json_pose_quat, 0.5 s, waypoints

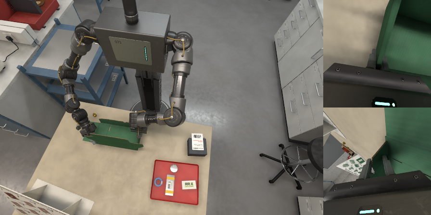R 544 -223 915, 60 54 -59, -71 1 -70, 31. L 433 62 887, 18 1 -98, 4 -100 0, 8. Base. Camera 755 279 2036, -44 -8 -89, -19 98 0
{"right": {"position": [0.544, -0.223, 0.915], "rotation": [0.446, -0.698, 0.555, -0.072], "gripper": 0.031}, "left": {"position": [0.433, 0.062, 0.887], "rotation": [0.002, -0.996, -0.018, -0.090], "gripper": 0.008}, "base": [0.000, 0.000, 0.000]}

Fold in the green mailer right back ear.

{"right": {"position": [0.525, -0.250, 0.937], "rotation": [0.441, -0.692, 0.568, -0.065], "gripper": 0.044}, "left": {"position": [0.433, 0.062, 0.880], "rotation": [0.002, -0.996, -0.024, -0.090], "gripper": 0.005}}
